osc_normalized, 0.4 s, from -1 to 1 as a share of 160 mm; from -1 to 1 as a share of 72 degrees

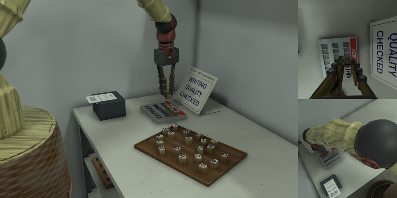R 554 491 94, 4 0 -100, 97 26 4, 19. Base. Camera 330 -682 531, 11 92 -37, 99 -13 0

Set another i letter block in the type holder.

[0.001, 0.029, -0.127, 0.001, -0.005, 0.022, 0.87, 0.000, 0.000, 0.000]
